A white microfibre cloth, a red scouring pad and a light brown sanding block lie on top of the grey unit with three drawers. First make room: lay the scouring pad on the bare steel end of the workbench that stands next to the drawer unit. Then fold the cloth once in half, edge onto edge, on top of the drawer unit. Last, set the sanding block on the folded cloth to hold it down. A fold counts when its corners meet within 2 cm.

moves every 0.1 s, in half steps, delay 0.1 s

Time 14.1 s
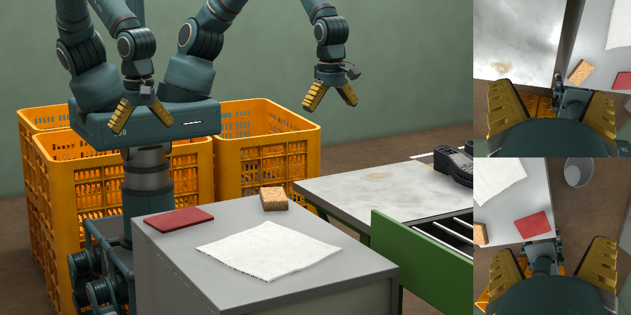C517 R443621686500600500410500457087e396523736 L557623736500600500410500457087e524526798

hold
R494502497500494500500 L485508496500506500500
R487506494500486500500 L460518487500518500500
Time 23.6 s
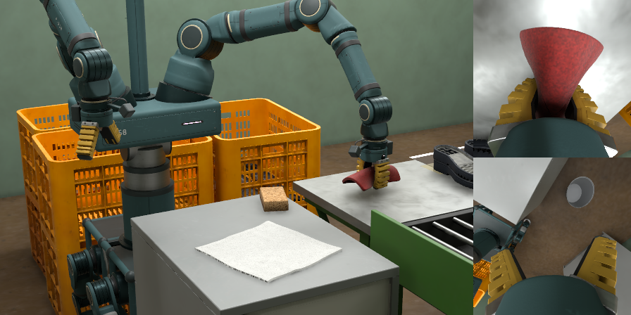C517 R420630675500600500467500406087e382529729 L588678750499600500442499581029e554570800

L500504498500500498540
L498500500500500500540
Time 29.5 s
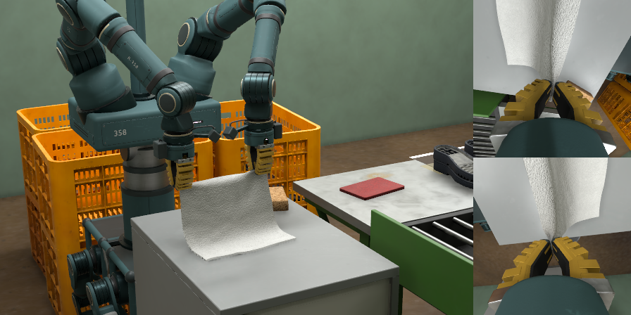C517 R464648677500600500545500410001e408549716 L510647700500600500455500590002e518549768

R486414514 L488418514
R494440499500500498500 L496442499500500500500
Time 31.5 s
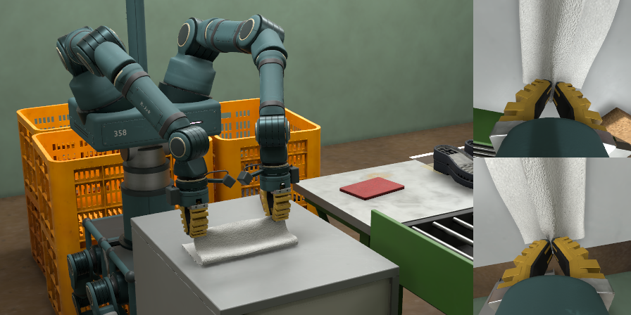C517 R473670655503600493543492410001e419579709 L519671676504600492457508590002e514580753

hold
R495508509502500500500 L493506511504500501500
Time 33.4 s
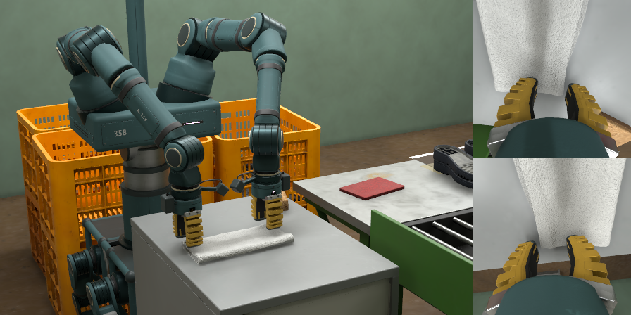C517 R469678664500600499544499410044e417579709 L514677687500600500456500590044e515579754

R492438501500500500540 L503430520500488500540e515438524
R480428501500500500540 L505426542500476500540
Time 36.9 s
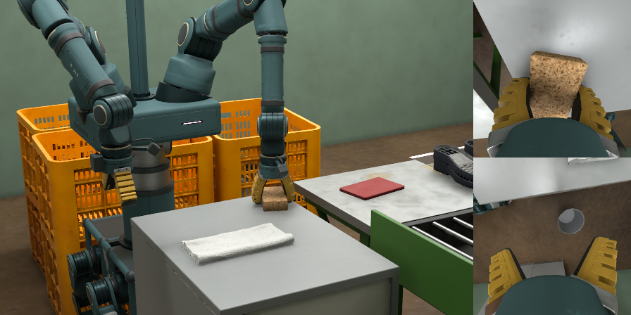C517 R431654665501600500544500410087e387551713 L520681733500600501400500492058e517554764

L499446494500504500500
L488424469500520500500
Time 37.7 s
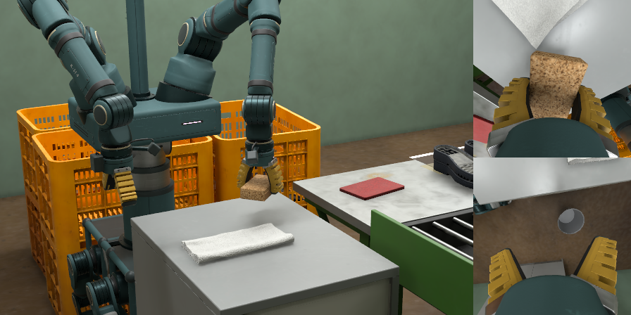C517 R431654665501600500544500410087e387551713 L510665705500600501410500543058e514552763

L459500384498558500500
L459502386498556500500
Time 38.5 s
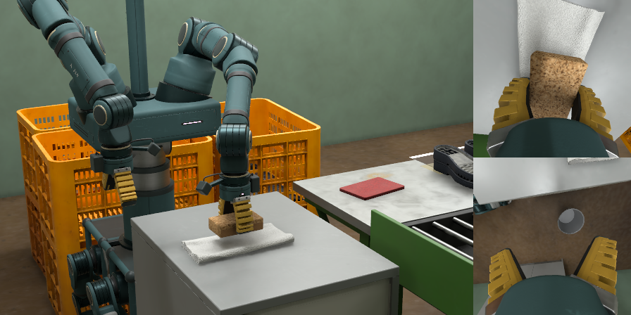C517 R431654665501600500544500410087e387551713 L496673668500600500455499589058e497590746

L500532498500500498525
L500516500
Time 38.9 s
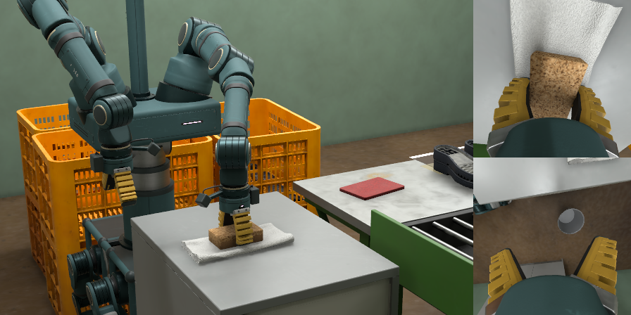C517 R431654665501600500544500410087e387551713 L495679667500600500455500589059e494597745

hold
hold
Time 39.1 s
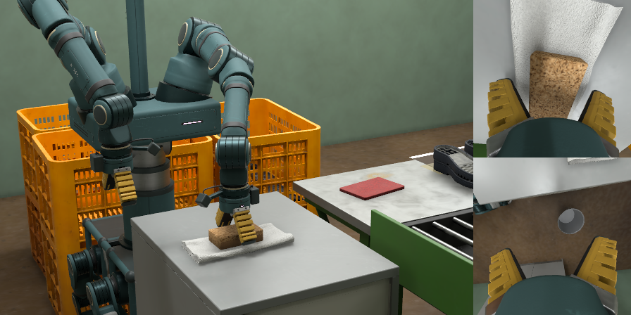C517 R431654665501600500544500410087e387551713 L495679667500600500455500589087e494598745

hold
hold
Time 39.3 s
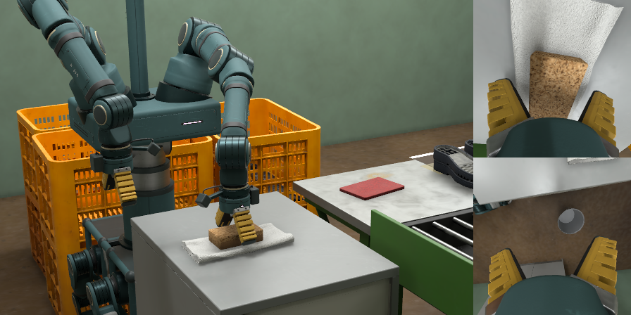C517 R431654665501600500544500410087e387551713 L495679667500600500455500589087e494598745

L500474500
L501448504
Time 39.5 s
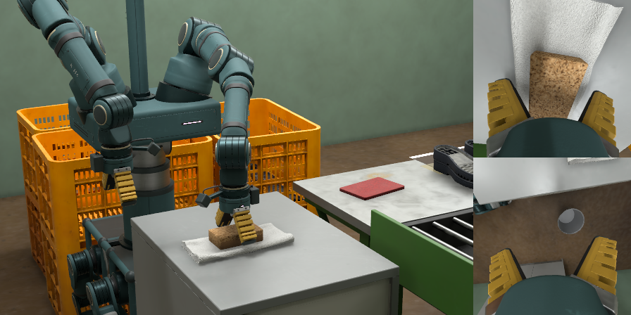C517 R431654665501600500544500410087e387551713 L495679667500600500455500589087e494598745

L506420517
L513410535
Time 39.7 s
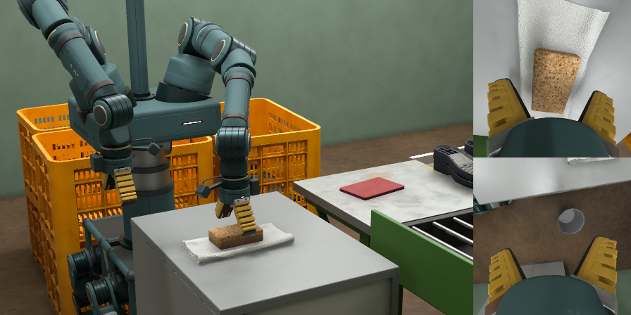C517 R431654665501600500544500410087e387551713 L496672668501600500455500589087e496592745

L521414554
L525428571
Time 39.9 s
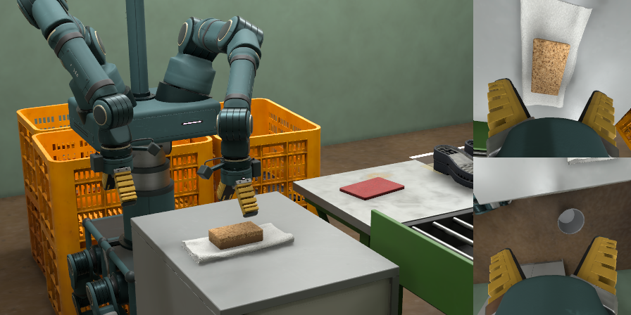C517 R431654665501600500544500410087e387551713 L497662672501600499455501589087e501580748

L526444575
L523460568
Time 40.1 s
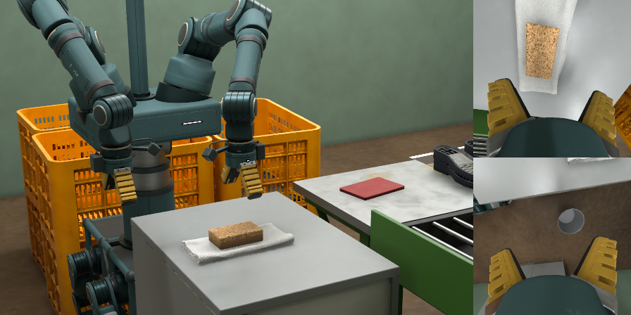C517 R431654665501600500544500410087e387551713 L500654680501600499455501589087e506568753

L519474554
L513482539e526470529
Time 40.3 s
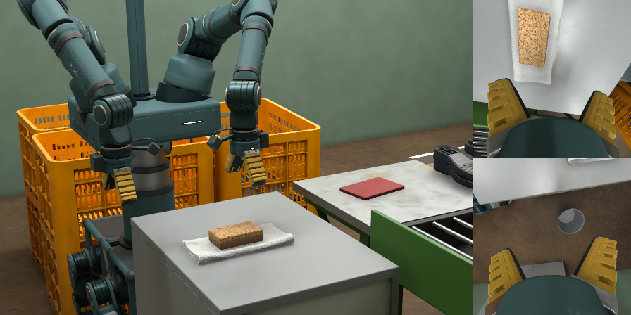C517 R431654665501600500544500410087e387551713 L502651687501600499455501589087e510559758

L507490519e516488516
hold
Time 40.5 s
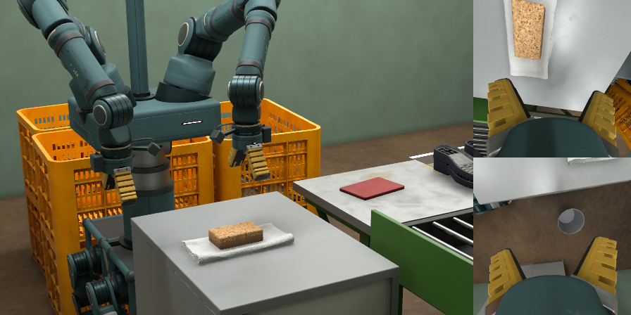C517 R431654665501600500544500410087e387551713 L504649690501600500455501589087e513555761

hold
hold
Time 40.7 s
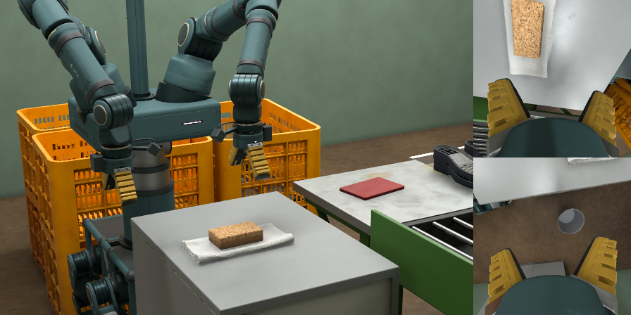C517 R431654665501600500544500410087e387551713 L504649690501600500455500589087e514555761

hold
hold
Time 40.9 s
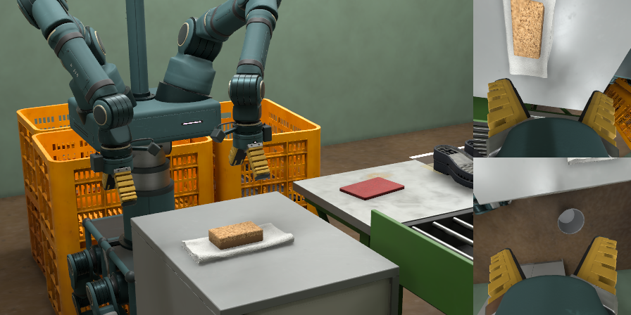C517 R431654665501600500544500410087e387551713 L504649690500600500455500589087e514555761

hold
hold
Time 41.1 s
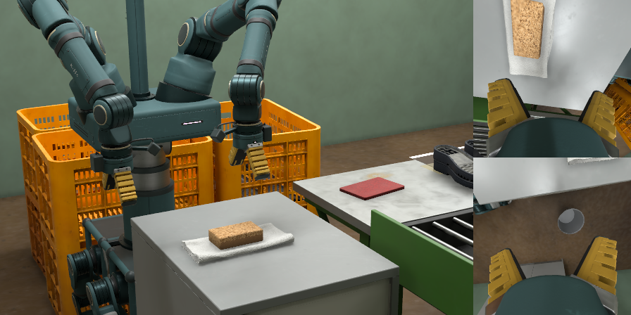C517 R431654665501600500544500410087e387551713 L504649690500600500455500589087e514555761

hold
hold
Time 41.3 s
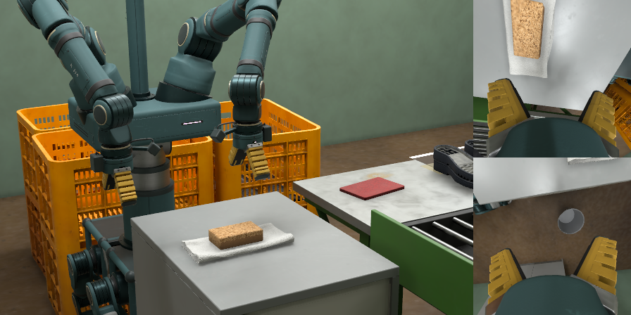C517 R431654665501600500544500410087e387551713 L504649690500600500455500589087e514555761

hold
hold
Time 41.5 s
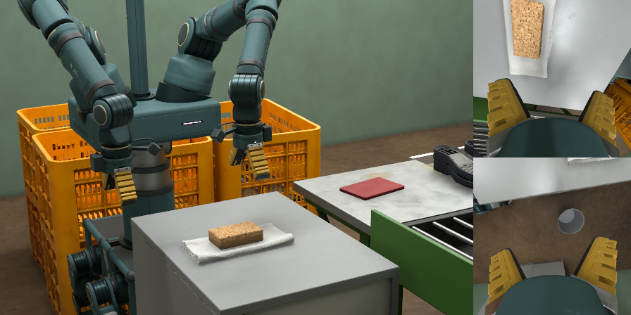C517 R431654665501600500544500410087e387551713 L504649690500600500455500589087e514555761

done
